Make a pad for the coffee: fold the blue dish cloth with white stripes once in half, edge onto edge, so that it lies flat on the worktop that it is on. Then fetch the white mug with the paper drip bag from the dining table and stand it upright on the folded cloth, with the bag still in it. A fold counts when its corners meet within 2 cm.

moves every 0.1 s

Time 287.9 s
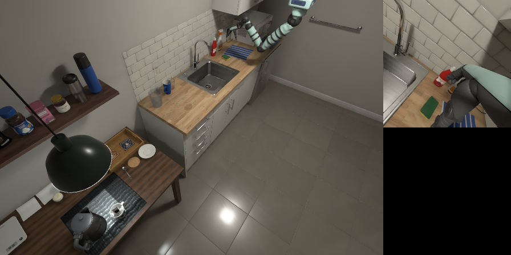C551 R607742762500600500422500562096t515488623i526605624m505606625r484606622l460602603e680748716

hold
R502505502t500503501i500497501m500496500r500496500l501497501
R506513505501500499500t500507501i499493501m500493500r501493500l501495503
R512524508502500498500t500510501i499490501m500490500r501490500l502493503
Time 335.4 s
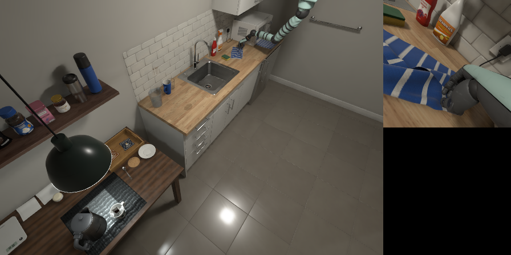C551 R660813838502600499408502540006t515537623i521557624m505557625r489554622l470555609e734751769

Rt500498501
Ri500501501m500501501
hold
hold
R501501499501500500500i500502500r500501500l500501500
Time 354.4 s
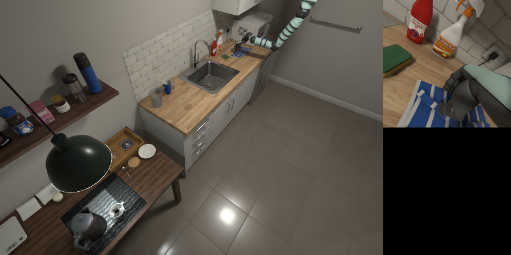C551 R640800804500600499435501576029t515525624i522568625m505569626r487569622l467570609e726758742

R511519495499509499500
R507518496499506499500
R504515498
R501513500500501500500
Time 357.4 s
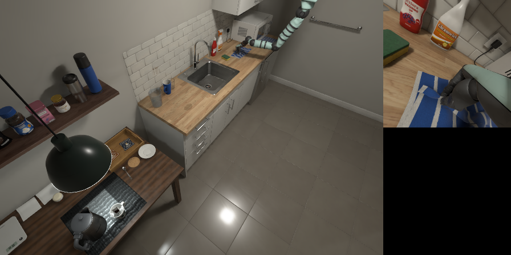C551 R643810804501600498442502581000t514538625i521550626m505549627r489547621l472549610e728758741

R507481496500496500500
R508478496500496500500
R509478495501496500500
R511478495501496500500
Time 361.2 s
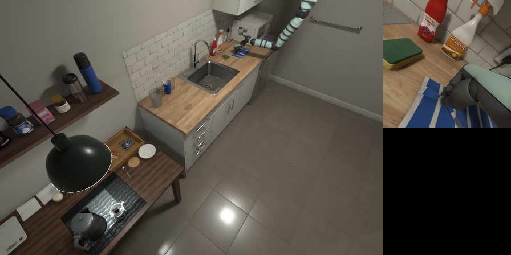C551 R636810804499600501425499566000t514538625i521550626m505549627r489547621l472549610e729758743

hold
hold
hold
R498500501501500501500t501510497i500496499m500498498r500502501l500501500
R496500503t501501498i501507501m500506499r499508501l498510501
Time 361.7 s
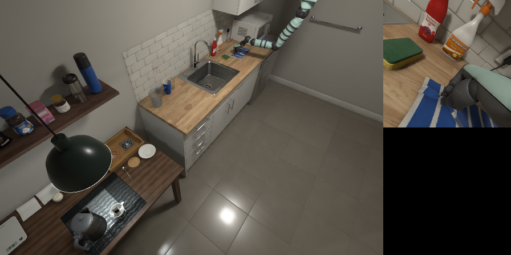C551 R636811804499600501425498566000t514538625i521550626m505549627r489547621l472549610e728758743

R495500504502500502500t501492499i501513501m500513500r498520502l497515501
R494500506503500503500t501488499i501512499m500515499r499515500l497515500
R493501506504500504500i501513498r499508499l498508499
R491500507505500505500m500507500r500505499l499504499
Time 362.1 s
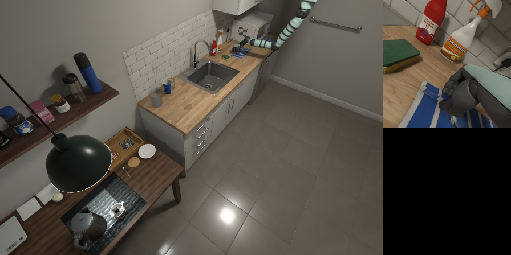C551 R633811807494600506425492566020t515528624i522562625m505564625r488564622l468564610e728758744

R490500508505500506500m500503500l499504499
R489499509504500505500
R493499507502500503500
hold
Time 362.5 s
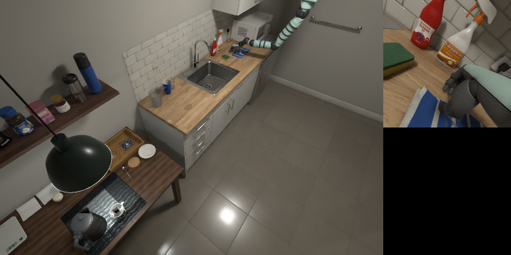C551 R628810810487599511426483565026t515526624i522568625m505567625r487567622l467568609e726757745

R500500500
hold
R501500500t500498500i500502500m500503500r500503500l499502500
R509499502500502500500t500494500i501505500m500506500r499506500l499506500
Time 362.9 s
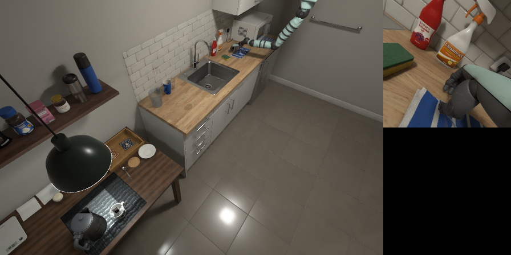C551 R629810810487599511426483566029t515525624i522569625m505569625r487569622l467569609e727757745

R518498505500504500500t500491500i501509500m500509500r499509500l498509500
R523498507500504500500t500490500i501509500m500510500r499509500l498508500
R526498508500503500500l499506500
R526498508
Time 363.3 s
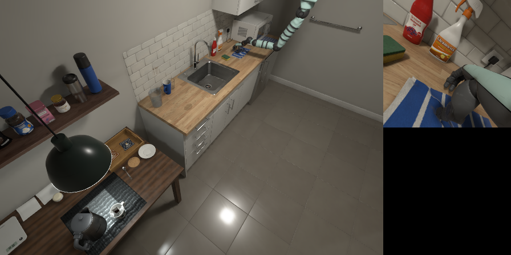C551 R639809813487598512430483569049t515515624i523578625m505579625r486579622l465579609e733760743

R526499509
R525499510
R525499511
R525499512
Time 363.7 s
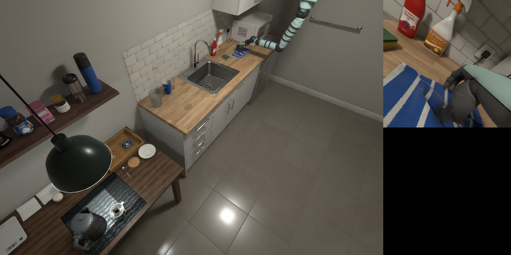C551 R651809818487598512430483569050t515514624i523579625m505580625r486579622l465580609e740761741

R525500513
R522501512
R518500510
R510500505
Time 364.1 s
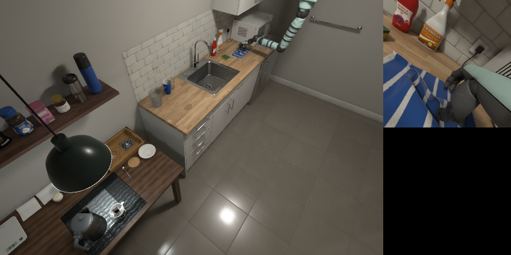C551 R659809823487598512430483569050t515514624i523579625m505580625r486579622l465580609e744762740

hold
hold
hold
R494503500
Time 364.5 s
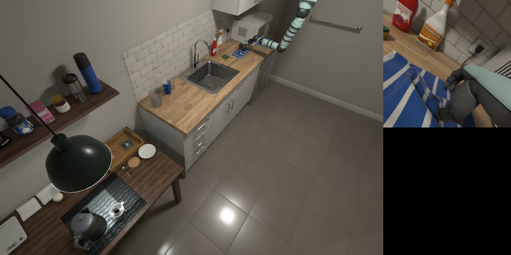C551 R660809823487598512430483569050t515514624i523579625m505580625r486579622l465580609e744762740

R488505500
R486503504
R488502509
R491500514
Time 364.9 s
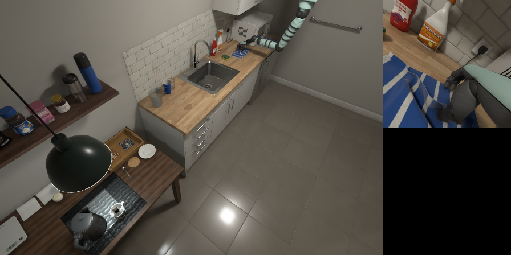C551 R654811826488599512430483569050t515514624i523579625m505580625r486579622l465580609e740761744

R493500516
R496500517
R498499516
R499500515
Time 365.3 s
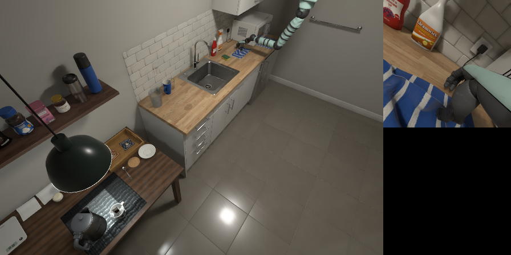C551 R652810833487598512430483569050t515514624i523579625m505580625r486579622l465580609e737759749

R498500514
R499499509
hold
hold
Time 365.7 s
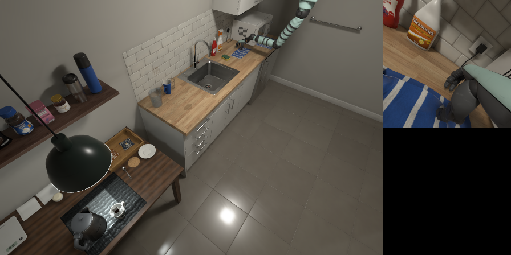C551 R652810836488599512430483569050t515514624i523579625m505580625r486579622l465580609e735758752

hold
hold
R506500497
R513500495
R517502497
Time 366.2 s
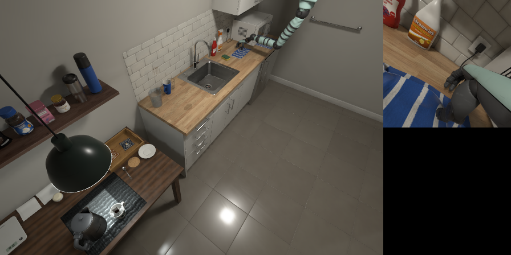C551 R654810835487598512430483569050t515514624i523579625m505580625r486579622l465580609e737759750

R516500502
R512500509
R507500514
R504499518
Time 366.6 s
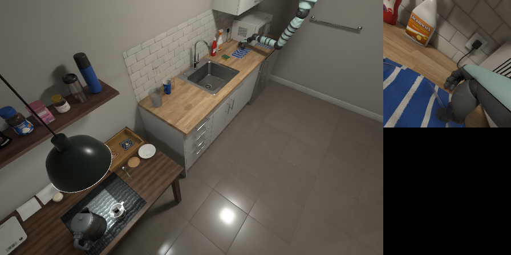C551 R660810838487598512430483569050t515514624i523579625m505580625r486579622l465580609e739759751

R503500518
R500500518
R499500518
R498500518
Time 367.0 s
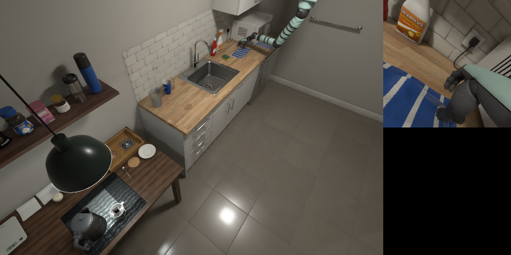C551 R660810845487598512430483569050t515514624i523579625m505580625r486579622l465580609e737757758

R498500518
R498499518
R498499518
R497500516
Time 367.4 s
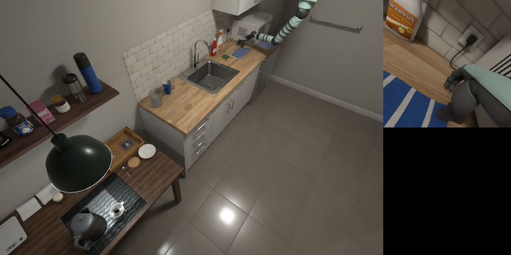C551 R659810854488599512430483569050t515514624i523579625m505580625r486579622l465580609e734753765

R498500514
R499499509
hold
hold
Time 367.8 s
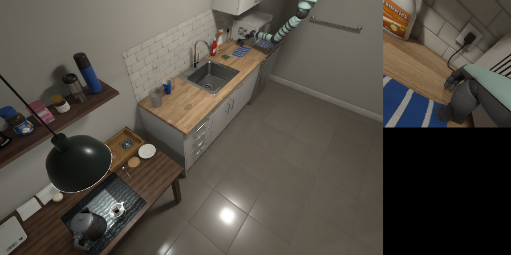C551 R658810859487598512430483569050t515514624i523579625m505580625r486579622l465580609e732751769

hold
hold
R501492498
R502484495t500499500i500502500m500501500r500502500l500502500
R506478490500500499500t500495500i500505500m500505500r500505500l499503500
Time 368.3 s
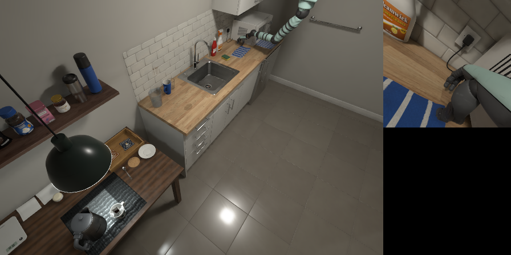C551 R659807857487598512430483569050t515514624i523579625m505580625r486579622l465580609e733752767

R512476485498499498500t500492500i501508500m500508500r499508500l498508500
R519476478497499497500t500489500i501510500m500510500r499510500l498510499
R524476475496498496500t500489500i501511500m500511500r499511500l498510498
R524478473496498496500t500489500i501510500m500511500r499511500l498508497
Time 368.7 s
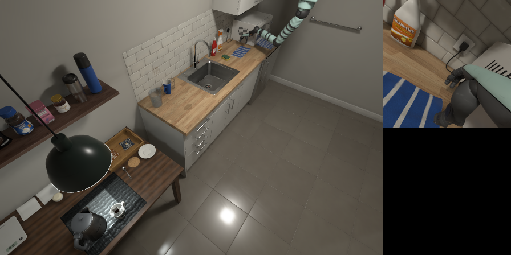C551 R665797850491599509429487569069t515505624i524589625m505589625r485589622l463590609e739756761

R523479476496499496500t500489500i501509501m500511500r499510500l498507497
R517485480496499497500t500489499i501511500m500511500r499509500l498508496
R512490488497499498500t500492499i501508499m500508500r499507500
R506495494r499506500
